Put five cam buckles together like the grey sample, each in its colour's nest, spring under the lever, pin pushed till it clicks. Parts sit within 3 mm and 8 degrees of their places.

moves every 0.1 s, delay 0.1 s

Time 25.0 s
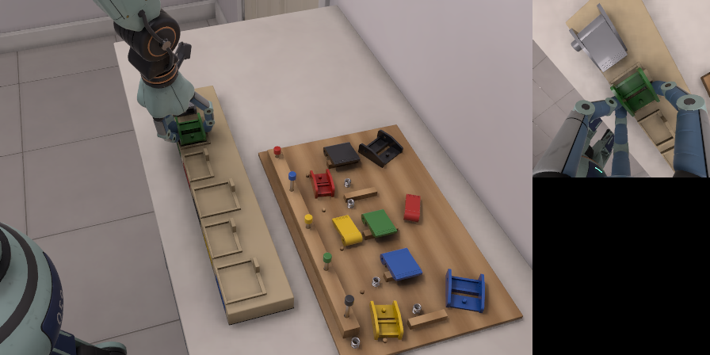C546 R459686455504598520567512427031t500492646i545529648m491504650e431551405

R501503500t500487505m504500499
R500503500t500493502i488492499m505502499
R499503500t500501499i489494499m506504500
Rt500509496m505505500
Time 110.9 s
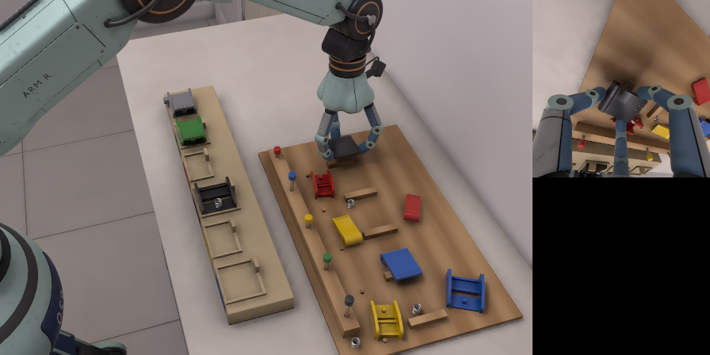C546 R534686448503599487528486405053t500467646i530517646m469517646e466585415

R490478496
R486472493
R480470489
R475475486
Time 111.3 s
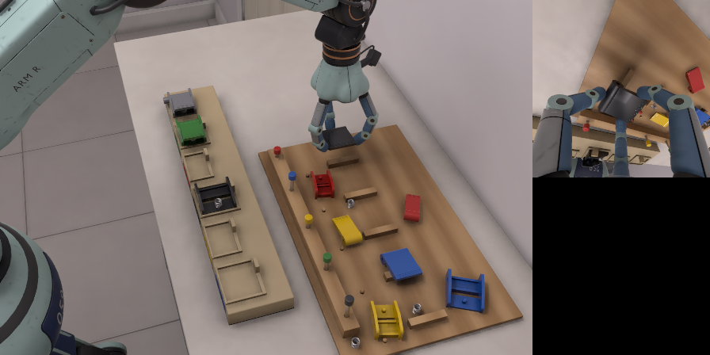C546 R529676445504599487528487405053t500467646i530517646m469517646e460574411

R469483482
R464491480500499501500
R462497479
R461499478
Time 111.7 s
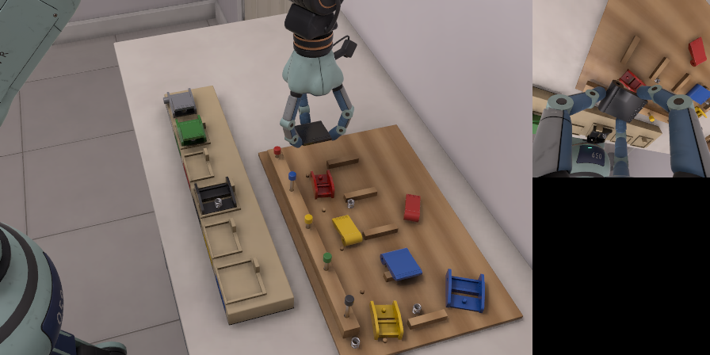C546 R515670437504599488529487405053t500467646i530517646m469517646e449561404

R461499478
R460499478
R459501478
R460503478500499501500
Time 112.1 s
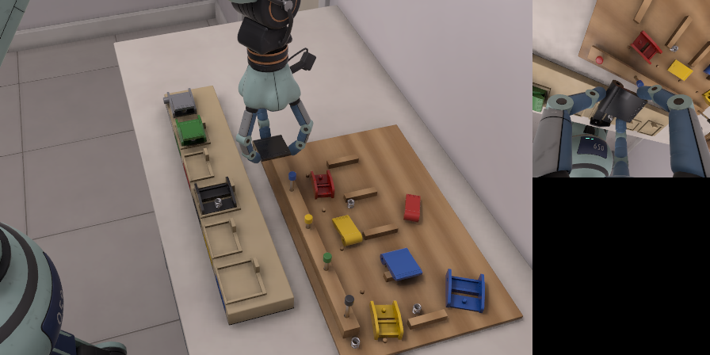C546 R498670427504599488529487405053t500467646i530517646m469517646e438552397

R463508480
R469512483
R478515488
R486515493
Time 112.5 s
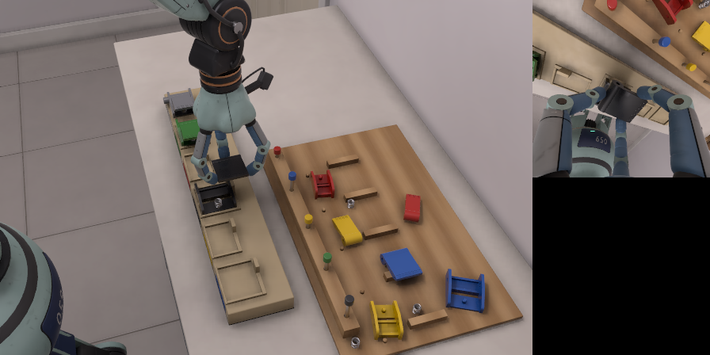C546 R483674419504599488530487405053t500467646i530517646m469517646e433548394

R493512497
R498507499m507498498
hold
hold
